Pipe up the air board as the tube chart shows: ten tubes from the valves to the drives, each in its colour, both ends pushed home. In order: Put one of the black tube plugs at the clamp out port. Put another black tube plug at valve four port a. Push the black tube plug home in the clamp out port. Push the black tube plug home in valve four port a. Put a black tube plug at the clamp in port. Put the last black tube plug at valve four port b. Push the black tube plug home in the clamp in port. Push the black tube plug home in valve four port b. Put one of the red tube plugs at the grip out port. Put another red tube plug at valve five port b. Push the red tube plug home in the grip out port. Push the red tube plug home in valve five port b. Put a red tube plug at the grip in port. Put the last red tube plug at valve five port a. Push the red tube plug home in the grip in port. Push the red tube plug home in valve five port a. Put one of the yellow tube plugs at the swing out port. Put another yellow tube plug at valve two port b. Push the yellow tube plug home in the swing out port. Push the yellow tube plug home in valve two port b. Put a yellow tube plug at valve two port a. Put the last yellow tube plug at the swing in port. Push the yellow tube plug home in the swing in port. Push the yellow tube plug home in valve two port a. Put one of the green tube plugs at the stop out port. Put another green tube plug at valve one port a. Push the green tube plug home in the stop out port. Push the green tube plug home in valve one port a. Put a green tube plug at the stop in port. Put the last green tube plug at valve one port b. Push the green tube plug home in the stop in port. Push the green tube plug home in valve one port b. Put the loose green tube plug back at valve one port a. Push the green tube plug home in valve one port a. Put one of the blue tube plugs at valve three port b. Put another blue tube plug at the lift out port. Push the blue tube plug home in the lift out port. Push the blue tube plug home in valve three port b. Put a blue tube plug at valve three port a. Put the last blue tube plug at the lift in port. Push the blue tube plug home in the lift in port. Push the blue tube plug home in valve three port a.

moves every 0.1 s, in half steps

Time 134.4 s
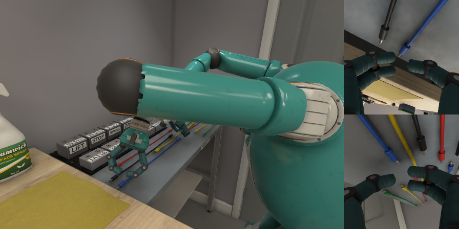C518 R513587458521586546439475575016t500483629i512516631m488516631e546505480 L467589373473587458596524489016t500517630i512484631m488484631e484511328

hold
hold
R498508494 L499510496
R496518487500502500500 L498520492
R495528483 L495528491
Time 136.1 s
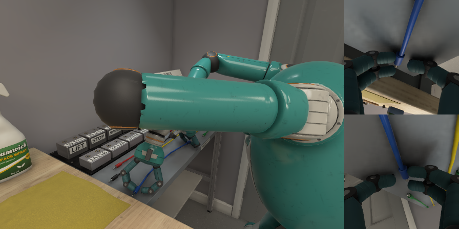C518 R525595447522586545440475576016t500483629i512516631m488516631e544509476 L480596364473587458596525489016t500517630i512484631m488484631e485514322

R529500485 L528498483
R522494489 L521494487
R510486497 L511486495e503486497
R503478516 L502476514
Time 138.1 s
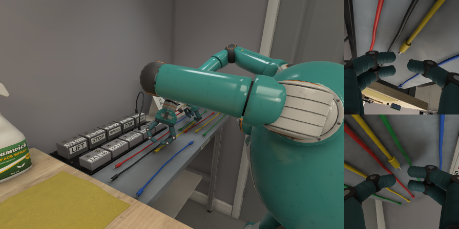C518 R533588508521586546439475575016t500483629i512516631m488516631e576499512 L488588426473586457596524489016t500517630i512484631m488484631e492515380

hold
L499510498
L498518499
L498526499
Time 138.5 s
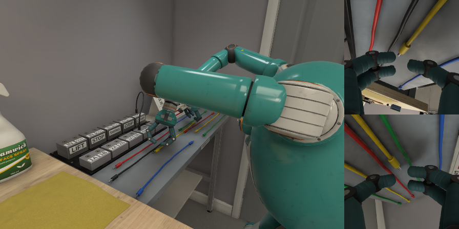C518 R533588508521586546439475575016t500483629i512516631m488516631e576499512 L488590425473587458596525489016t500517630i512484631m488484631e492516380

L498530499
L501524498
L503514497
L511508495
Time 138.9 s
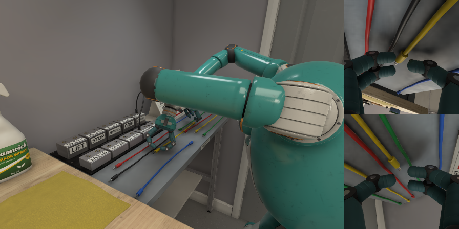C518 R533588508521586546439475575016t500483629i512516631m488516631e576499512 L488595425473587458596525489016t500517630i512484631m488484631e492518381

L520504490
L523500487
L521500487
L512502492
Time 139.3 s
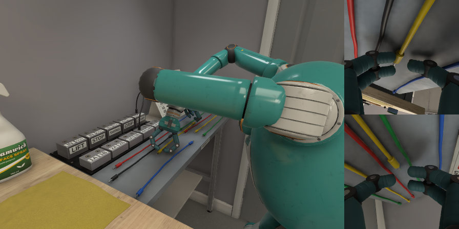C518 R533588508521586546439475575016t500483629i512516631m488516631e576499512 L493595423473587458596525489016t500517630i512484631m488484631e491518379

hold
L498504501
L497504503
hold
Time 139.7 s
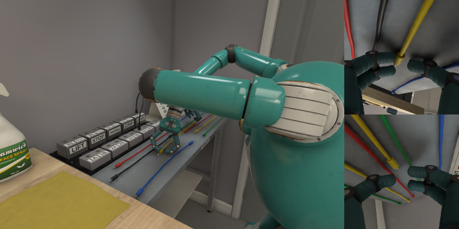C518 R533588508521586546439475575016t500483629i512516631m488516631e576499512 L493596422473587458596525489016t500517630i512484631m488484631e491519380

hold
hold
L498504501
L498508501t500496500i500504500m500504500
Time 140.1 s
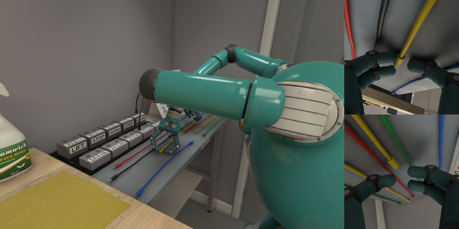C518 R533587508521586546439475575016t500483629i512516631m488516631e576499512 L493596423473587458596525489015t500517629i512484631m488484631e491519380

L498506501i500505500m500505500
Lt500496500i500505500m500501500
Lt500496500i500501500m500499500
Li500499500
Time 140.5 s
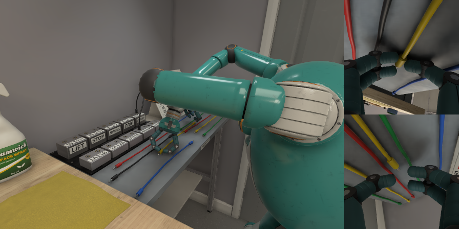C518 R533588508521586546439475575016t500483629i512516631m488516631e576499512 L492596423473587458596525489008t500512629i512487631m488485630e491519380

Lt500497500
Lt500496500
Lt500501500i500501499
Lt500499498i500504498m500503499
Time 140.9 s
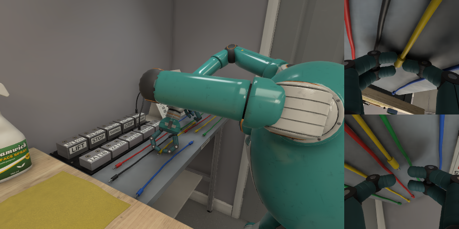C518 R533588508521586546439475575016t500483629i512516631m488516631e576499512 L492596423473587458596525489007t500510629i512486631m488484630e491519380

hold
hold
Lt500498499i500503499
hold
Lt500496498m500504499
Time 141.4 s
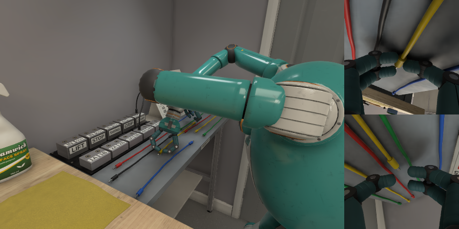C518 R533588508521586546439475575016t500483629i512516631m488516631e576499512 L492597423473587458596525489007t500511629i512488630m488485630e491519380

hold
Lt500495497i500504498
hold
L500500500t500495497i500505498m500504499
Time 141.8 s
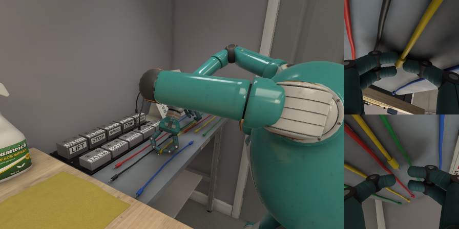C518 R533588508521586546439475575016t500483629i512516631m488516631e576499512 L492597423473587458596525489006t500510629i512487630m488486629e491519380

R498500499 L499494498
R496500493 L495488497t500494496i500506497m500505498
R492500486 L487484498t500493496i500507497m500504499
R486500475 L480482496t500492495i500508496
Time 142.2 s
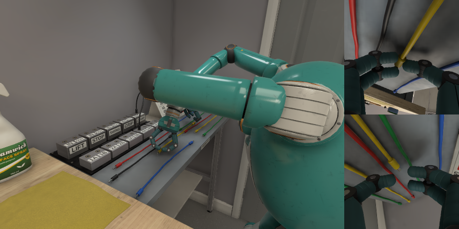C518 R532588506521586546439475575016t500483629i512516631m488516631e575500511 L491594422473587458596525489004t500510629i512487631m488490628e491518379

R481500464 L472482492t500492495i500509496
R473500454 L468486483t500491494i500510495m500501501
R470500449 L465490473
R469500445e458500465 L464494463t500490493i500512494m500502500
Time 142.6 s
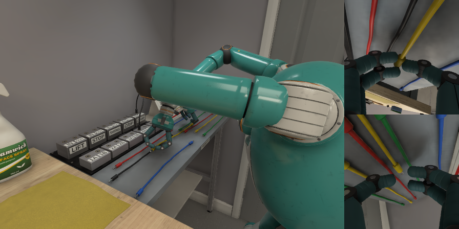C518 R526587497521586546439475575016t500483629i512516631m488516631e568501506 L485591419473587458596525489003t500509629i512487631m488491628e489515374

R469500445 L466498456
R469500445 L468500449t500489492i500514493m500502500
R471502444 L467502445
R469500445 L467500445
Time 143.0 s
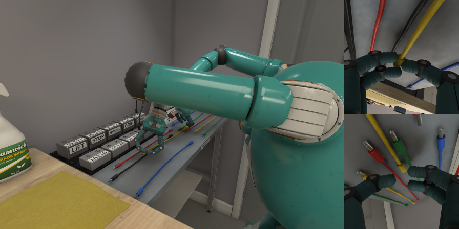C518 R521587486521586546439475575016t500483629i512516631m488516631e559502498 L478591410473587458596525489001t500508629i512487631m488493628e485514363

R469500445 L467500445t500488492i500515492
R471500444 L469500445m500499502
R471500446 L469500445
R473498452 L469500445
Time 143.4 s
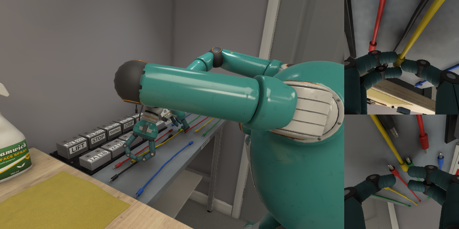C518 R513587473522586546439475575016t500483629i512516631m488516631e551504489 L470591396473587458596525489000t500508630i512486632m488493628e483512351

R477498459 L469500445
R483500472 L471500452i500516490
R488502483 L476500461
L484500474
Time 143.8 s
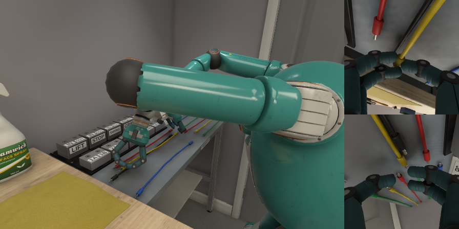C518 R509587466522586546439475575016t500483629i512516631m488516631e548506483 L464591386473587458596525489000t500508630i512486632m488493628e483511341

R499500498 L490500482
L495500491
hold
hold
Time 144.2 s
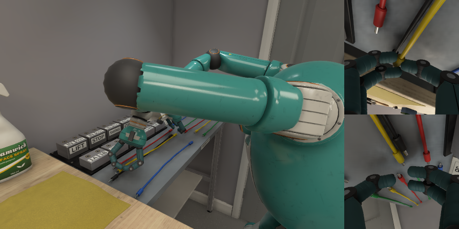C518 R509587466521586546439475575016t500483629i512516631m488516631e548506483 L463591383473587458596525489000t500508630i512486632m488493628e483511339

Lt500489490m500498502
hold
hold
L499500502
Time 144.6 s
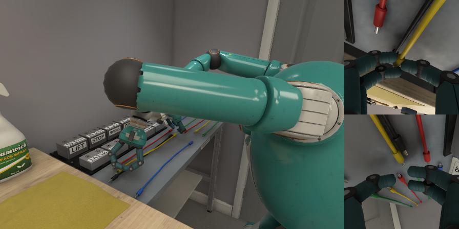C518 R509587466521586546439475575016t500483629i512516631m488516631e548506483 L463591383473587458596525489001t500507630i512486632m488493628e483511339

hold
Li500517489m500497503
hold
hold
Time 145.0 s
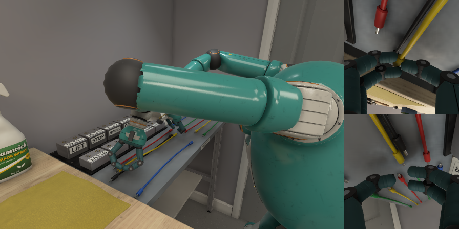C518 R509587466521586546439475575016t500483629i512516631m488516631e548506483 L463591383473587458596525489001t500507630i512486632m488493629e483511340

hold
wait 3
R499510502
R498520507
R496528507
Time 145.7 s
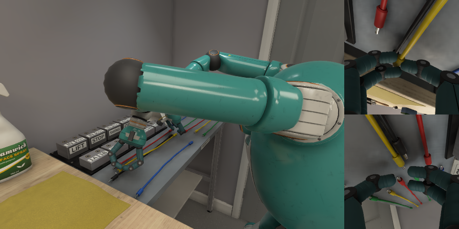C518 R509590467521586546439475575016t500483629i512516631m488516631e547507483 L463591383473587458596525489001t500507630i512486632m488493629e483511340

R497530505 L502500499i500517488m500496504
R502524501 L505500496
R506514498e499500498 L510502493e502492499
R514506492 L518502490
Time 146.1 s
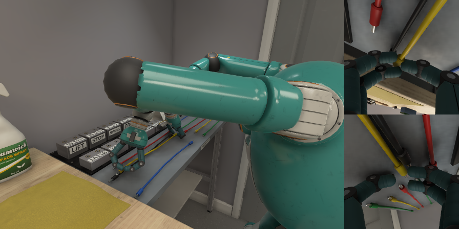C518 R510594467521586546439475575016t500483629i512516631m488516631e547510483 L465591383473586458596525489001t500507630i512486632m488493629e483510339

R525502486 L525504486
R531500484 L528506483
R531498484 L530506483
R531500484 L531504484
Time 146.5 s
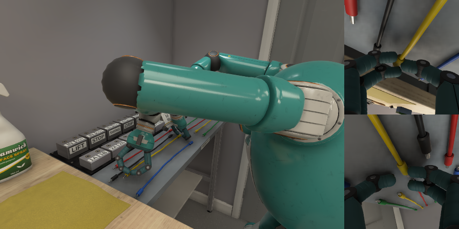C518 R516594464521586546439475575016t500483629i512516631m488516631e547508484 L471592379473587458596525489001t500507630i512486632m488493629e483510337

R530500483 L529506485
R524498484 L521510487
R518494490 L516514489
R503482497 L509514495
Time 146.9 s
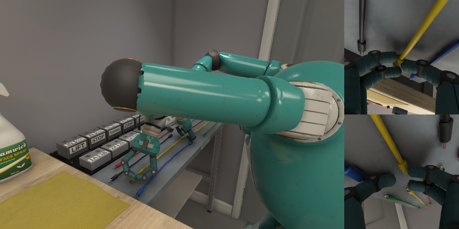C518 R521593461521586546439475575016t500483629i512516631m488516631e548507484 L475595377473587458596525489001t500507630i512486632m488493629e483511335

R486472502 L502512499t500491493i500514491
R464474505 L500508500t500497498i500505497m500499501
R447482505 Lt500501500i500499500m500499500
R439488506 Lt500502500i500498500m500498500
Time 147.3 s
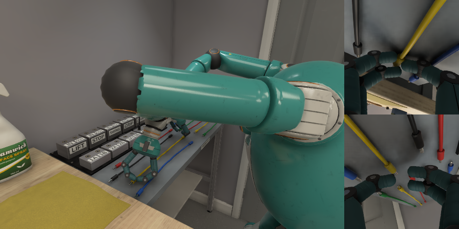C518 R514589462522586546439475575016t500483629i512516631m488516631e547505483 L475596377473587458596525489001t500508630i512486632m488493629e483512335

R439492504 Lt500504500i500497500m500496500
R449494503 Lt500505500i500496500m500495500
R463494503 Lt500506500i500497500m500495501
R482498501 L500492500t500506500i500498499m500495501
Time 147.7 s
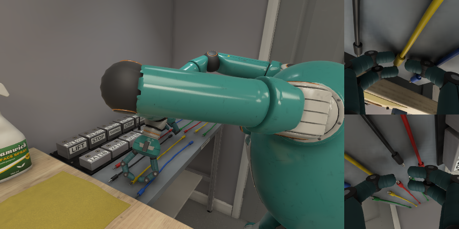C518 R502587463522586545439476576016t500483629i512516631m488516631e544508477 L475596377473587458596525489012t500514630i512482632m488488630e483512335

L498486501i500501499m500496501
R500500500 L492478502i500502499
L482474503
L462476507
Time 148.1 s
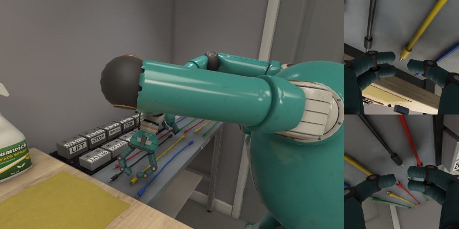C518 R502587462521586546439475575016t500483629i512516631m488516631e544508477 L473591377473587458596525489016t500517630i512483631m488485630e483510334

L447482510
L440488510
L442492509
L454494508
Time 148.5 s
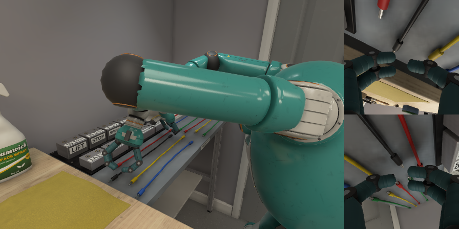C518 R502587463521586546439475575016t500483629i512516631m488516631e544508477 L460589379474587458596524489016t500517630i512484631m488485630e483509335

L471496507
L487498504
L496500501
hold
hold
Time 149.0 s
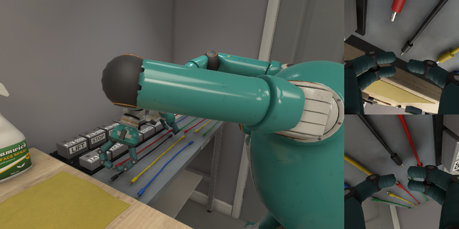C518 R502587462521586546439475575016t500483629i512516631m488516631e544508477 L457588380473587458596524489016t500517630i512484631m488485630e483509336

R500508500 L500510500
R499516498500498500500 L502522499
R499526498 L502534499500498500500
R499530498 L501536498
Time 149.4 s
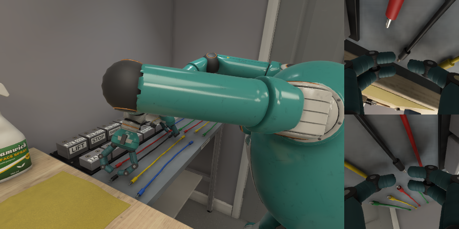C518 R502591462521586546438475575016t500483629i512516631m488516631e544510476 L458593379474587457596525490016t500517630i512484631m488485630e483512337

R501530498 L501528498
R501524498 L500514500
R500514500 L500506500
R500508500500498500500
